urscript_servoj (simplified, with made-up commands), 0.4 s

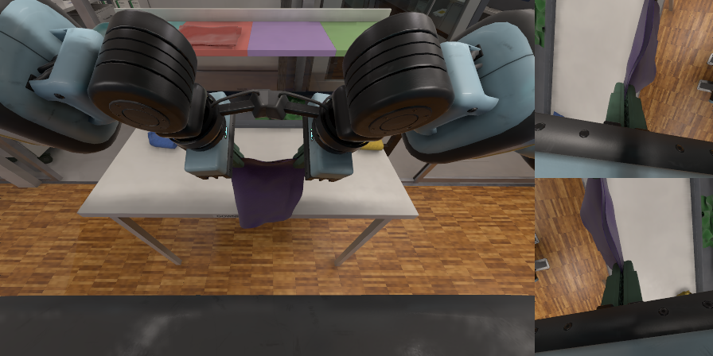R joints 114 32 -72 129 76 -94 3, 422 -62 1080, 42 20 -89, 91 -1 42, 2. L joints 125 33 -83 127 81 -84 3, 425 57 1079, 40 -21 -89, -91 1 -41, 2. Torso joints 437. Base. Head 0 52. Camera 173 0 1341, 62 0 -78, 0 -100 0
right: servoj([1.9931, 0.5504, -1.2587, 2.2497, 1.3286, -1.6491, 0.0447])
right: rq_move(250)
left: servoj([2.1754, 0.5728, -1.4506, 2.2245, 1.4074, -1.4714, 0.0492])
left: rq_move(249)
set_torso([0.437])
set_base([0.000, 0.000, 0.0000])
set_head([-0.0012, 0.8992])

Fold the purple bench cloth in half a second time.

right: servoj([1.9729, 0.5557, -1.2712, 2.2542, 1.3092, -1.6389, 0.0443])
right: rq_move(255)
left: servoj([2.1553, 0.5745, -1.4659, 2.2347, 1.3785, -1.4622, 0.0578])
left: rq_move(255)
set_head([-0.0005, 0.8976])
